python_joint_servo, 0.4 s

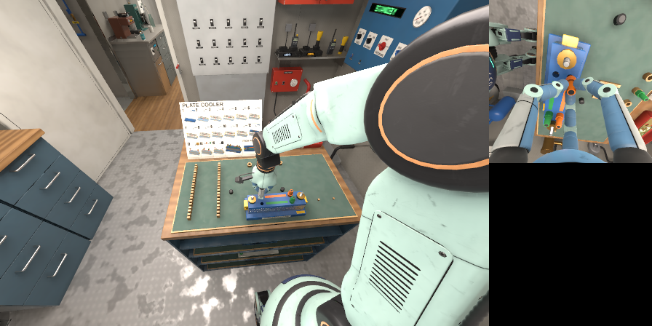R joints -16 13 123 -1 40 34, 374 111 132, 0 1 -100, 96 -28 0, 9, tips 0 -12 146, 12 7 146, -11 6 147. Torso joints 321. Base. Head -5 49. Camera 46 204 680, 66 -5 -75, -8 -100 0
arm.servo_j([-0.286, 0.232, 2.151, -0.023, 0.691, 0.586])
arm.gripper.move(0.009)
arm.move_thumb(0.000, -0.012, 0.146)
arm.move_index(0.012, 0.007, 0.146)
arm.move_middle(-0.011, 0.006, 0.147)
torso.move(0.321)
base.move(0.000, 0.000, 0.000)
head.move(-0.080, 0.849)

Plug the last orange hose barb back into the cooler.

arm.servo_j([-0.284, 0.240, 2.159, -0.023, 0.675, 0.585])
arm.gripper.move(0.000)
arm.move_thumb(0.000, -0.002, 0.141)
arm.move_index(-0.002, -0.001, 0.139)
arm.move_middle(0.004, -0.002, 0.138)
